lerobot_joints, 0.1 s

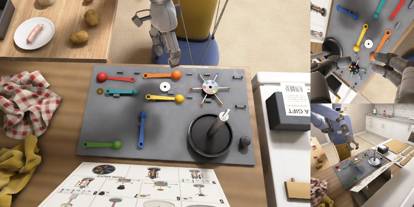R joints 141 25 -125 129 -47 6 -21, 660 -19 996, 37 18 -91, -77 -49 -40, 47, tips 0 -35 159, 15 34 160, -15 34 160. Torso joints 530. Base. Camera 1040 48 1555, -37 -12 -92, -21 98 -5
{"j1.pos": 140.7, "j2.pos": 24.8, "j3.pos": -125.5, "j4.pos": 129.0, "j5.pos": -46.9, "j6.pos": 5.5, "j7.pos": -20.7, "grip.pos": 31, "thumb_x.pos": 0.0, "thumb_y.pos": -35.4, "thumb_z.pos": 158.8, "index_x.pos": 15.2, "index_y.pos": 33.9, "index_z.pos": 159.8, "middle_x.pos": -15.2, "middle_y.pos": 33.6, "middle_z.pos": 160.3, "t1.pos": 529.5, "forward.pos": 0.0, "left.pos": 0.0, "turn_left.pos": 0.0}

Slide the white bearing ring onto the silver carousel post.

{"j1.pos": 140.0, "j2.pos": 22.9, "j3.pos": -127.1, "j4.pos": 126.0, "j5.pos": -46.7, "j6.pos": 10.8, "j7.pos": -37.5, "grip.pos": 31, "thumb_x.pos": 0.0, "thumb_y.pos": -35.7, "thumb_z.pos": 159.0, "index_x.pos": 15.2, "index_y.pos": 34.2, "index_z.pos": 160.3, "middle_x.pos": -15.2, "middle_y.pos": 34.2, "middle_z.pos": 160.3, "t1.pos": 529.3, "forward.pos": 0.1, "left.pos": 0.0, "turn_left.pos": 0.0}
